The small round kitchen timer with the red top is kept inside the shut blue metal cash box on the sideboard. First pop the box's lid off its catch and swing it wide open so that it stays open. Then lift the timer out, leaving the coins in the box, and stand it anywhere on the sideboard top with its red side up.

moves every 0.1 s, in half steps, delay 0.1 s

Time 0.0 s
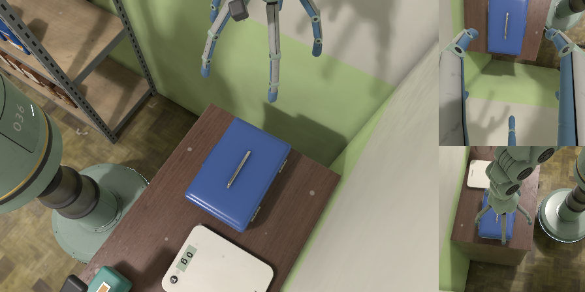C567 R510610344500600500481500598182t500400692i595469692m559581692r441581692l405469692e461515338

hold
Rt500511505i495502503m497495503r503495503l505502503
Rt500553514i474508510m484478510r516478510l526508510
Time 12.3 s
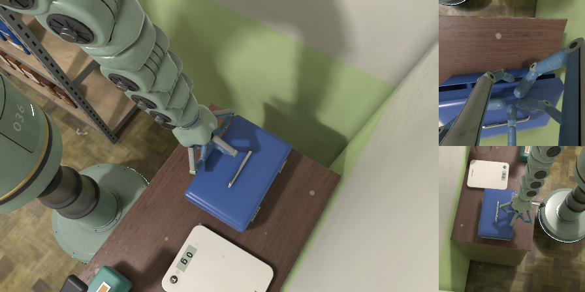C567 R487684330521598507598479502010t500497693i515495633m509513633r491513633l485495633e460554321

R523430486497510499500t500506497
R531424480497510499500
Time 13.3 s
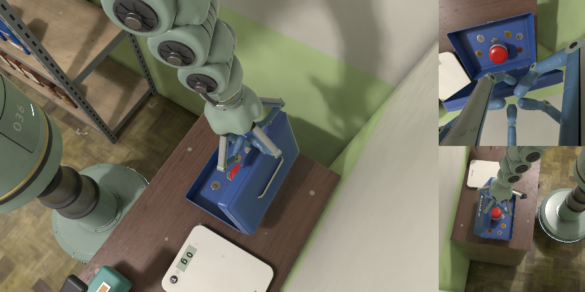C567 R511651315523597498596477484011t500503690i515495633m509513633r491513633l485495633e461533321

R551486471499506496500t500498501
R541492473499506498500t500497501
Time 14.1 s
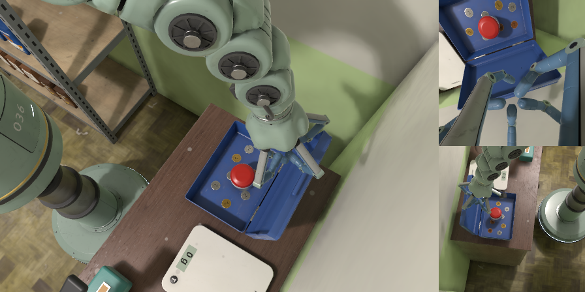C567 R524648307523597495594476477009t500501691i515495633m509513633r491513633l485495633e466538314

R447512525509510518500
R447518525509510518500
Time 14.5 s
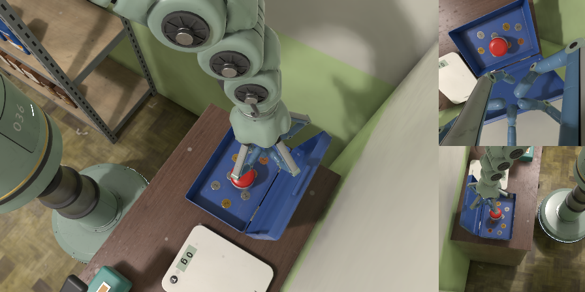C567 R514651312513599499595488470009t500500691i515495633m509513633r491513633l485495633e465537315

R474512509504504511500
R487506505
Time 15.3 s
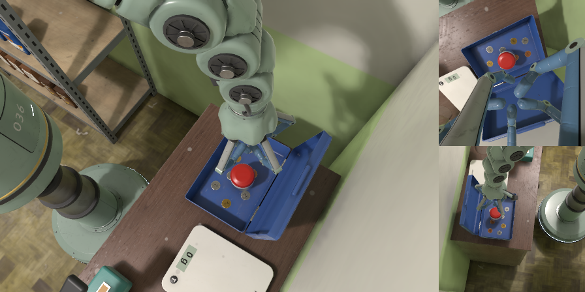C567 R507653314505600502594496467009t500499692i516495634m509513635r491513635l485495635e465538316

Rt500426504i558481554m536550554r464550554l442481554
Rt500432497i570477535m543559535r457559535l430477534
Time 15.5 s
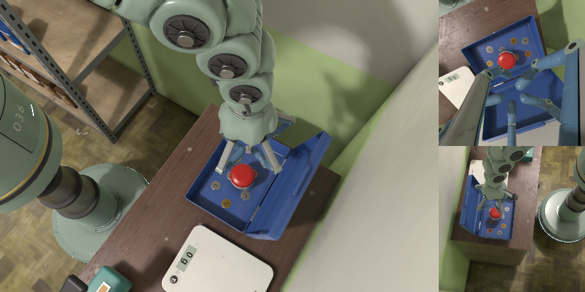C567 R507653314505600502594496467035t500479698i524492657m515520657r485520657l477492657e466538316

Rt500459494
Rt500477494
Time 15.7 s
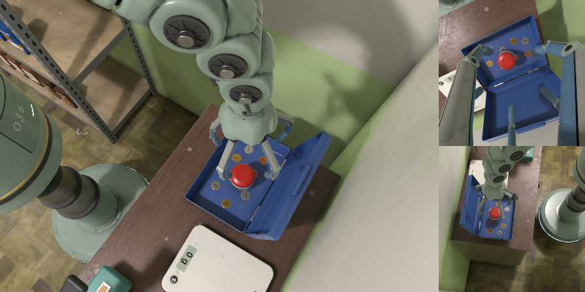C567 R507653314505600502594496467144t500424698i575476692m546564692r453564692l425476692e466538316

Rt500487495i505498499m503504499r497504499l495498499
Rt500493497
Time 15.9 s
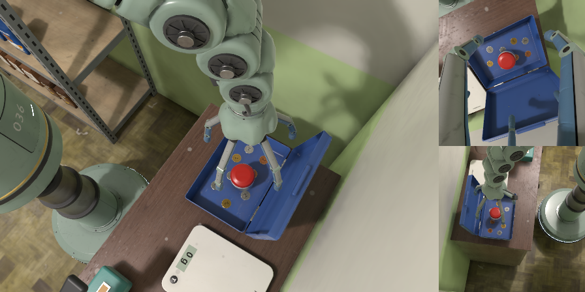C567 R507653314505600502594496467180t500408694i593470692m557579692r443579692l407470691e465538316

Rt500497499
R500502500t500508500i497501500m498498500r501498500l504501500
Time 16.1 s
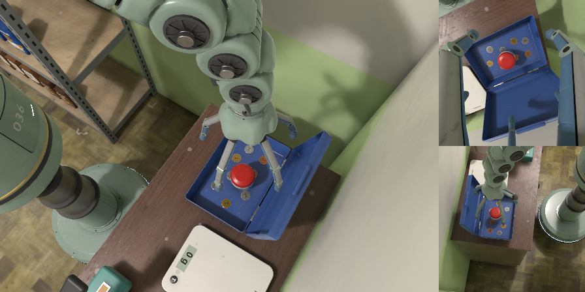C567 R507653314505600502594496467182t500400691i595469691m558580691r442580692l405469691e465538316

R499510498500502500500t500514500i492503500m495493500r505493500l509503500
R497522497i488504500m493490500r507490500l512504500
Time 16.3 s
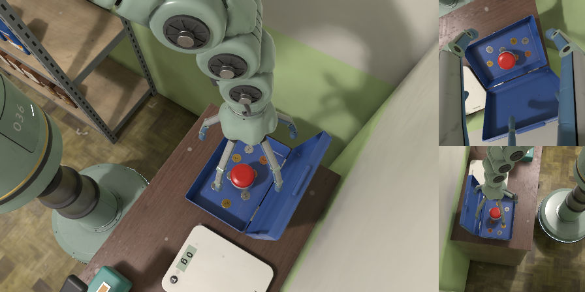C567 R507653314505600502594496467182t500403692i594469691m558580692r442580692l407470691e466538316

R496534495500504500500t500507500i489504500m493491500r507491500l512504500
R496544495500504500500t500504500i489504500m493491500r506491500l512504500
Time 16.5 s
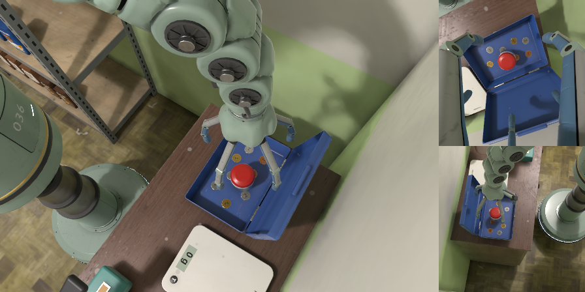C567 R507655314505600502594496466165t500413692i586472692m553573692r447573692l415472691e466540315

R494548496500506500500t500504500i489504500m493491500r507491500l512504500e500542489
R495546498500506500500t500505500i489504500m493491500r507491500l512504500e501540491
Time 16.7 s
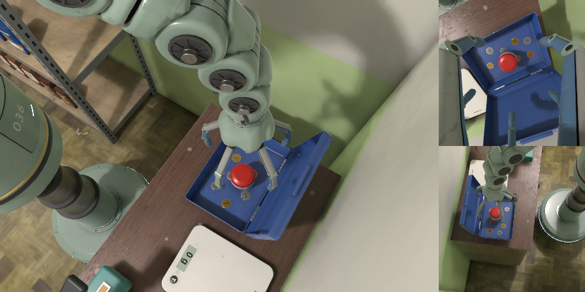C567 R506660314504600501593496464154t500417692i579474692m549567692r451567692l423475691e467544315

R497546497500504500500t500507500i489504500m493491500r507491500l512504500
R497548499498504501500t500508500i489504500m493491500r507491500l512504500
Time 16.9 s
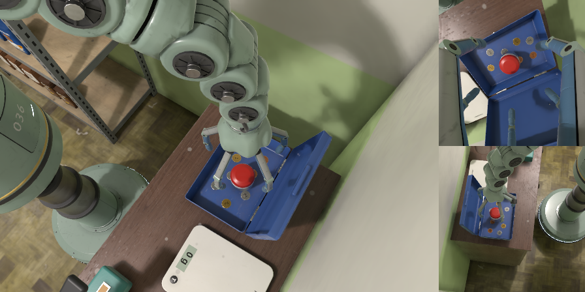C567 R506665313504600501593497462141t500420692i571477692m544560692r456561692l431478691e467548314

R497548497498506501500t500509500i489504500m493491500r507491500l512504500
R497546499499506498500t500509500i489504500m493491500r507491500l512504500
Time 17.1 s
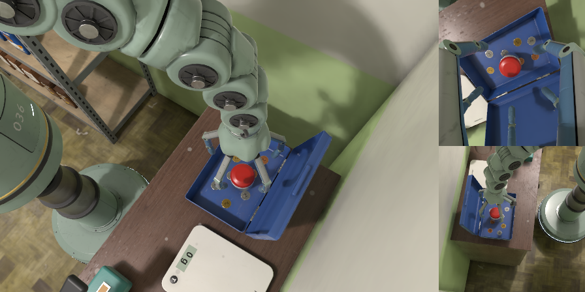C567 R505671313503600501592497461128t500425692i564479692m540554692r460555692l439480691e468553313

R498546501499504498500t500509500i489504500m493491500r507491500l510503500
R497540499500504500500t500510500i490503500m494491500r507491500l505502500
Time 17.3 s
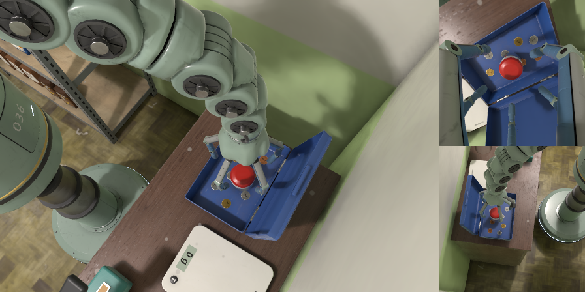C567 R505675313503600500591497459114t500431692i557482692m535548692r465549692l447483691e468557313

R499530498t500510500i495502500m497496500r503496500l503501500
R502522499499502498500t500510500i497501500m498497500r502497500
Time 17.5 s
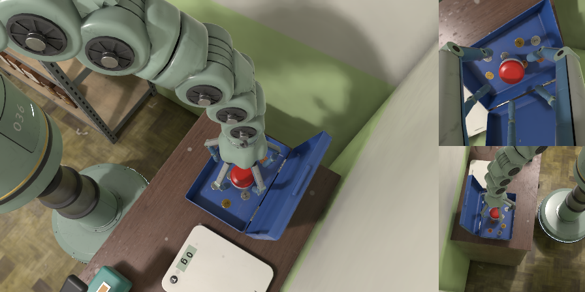C567 R505680313503600500590497458099t500438692i550484692m531543692r469543692l452484691e469561312

Rt500509500
Rt500508499i487504498m491488498r509488498l513504498
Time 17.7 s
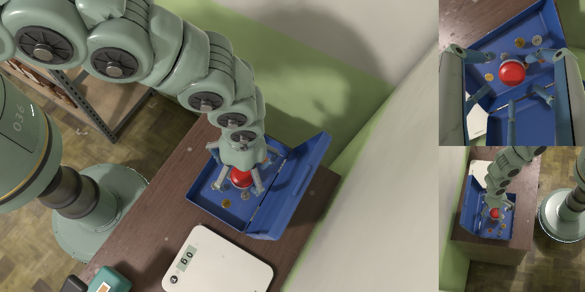C567 R505682312503600500590497457092t500445692i548484692m530541692r470541692l453485691e469563312

R500500500t500501500i499500500m500499500r500499500l501500500
Rt500501500
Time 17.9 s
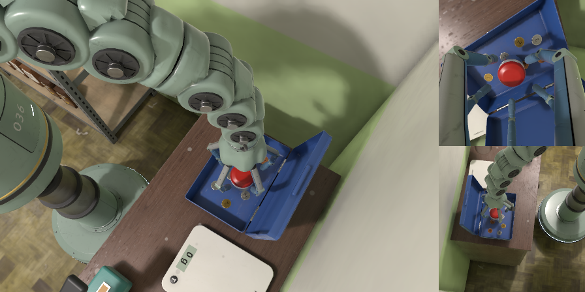C567 R505683312504600500590497457076t500451691i540487691m525534691r475534691l460487690e469563312

Rl493498501
R498508501t500501500
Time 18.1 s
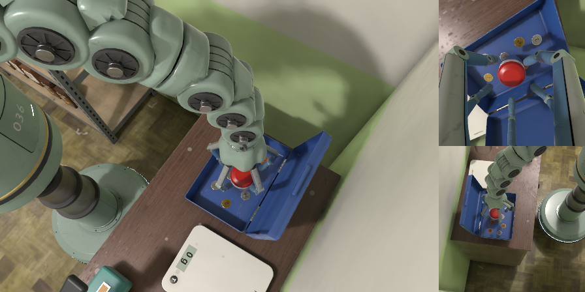C567 R505683312504600500590497457083t500450691i544486691m527538691r472538692l456486691e469563312

R498524501
R500540500i501500500
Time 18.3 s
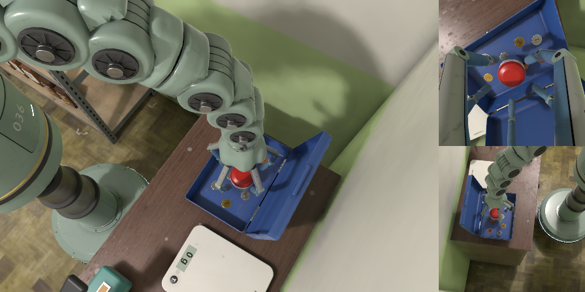C567 R505683312504600500590497457085t500451691i546485692m528539692r471539692l454485691e469564312

R500550500
R502550499
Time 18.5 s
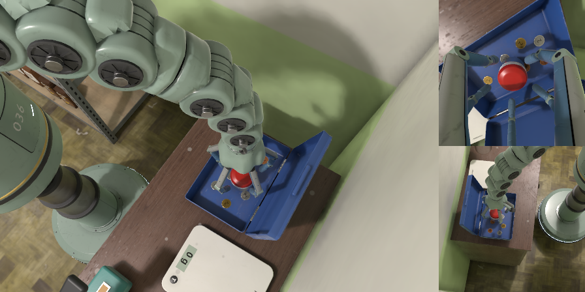C567 R505689312503600500590497457085t500451691i546485691m529539692r471539692l453485691e470570311

R498546501
R500532500t500506500i495502500m497495500r503495500l505502500
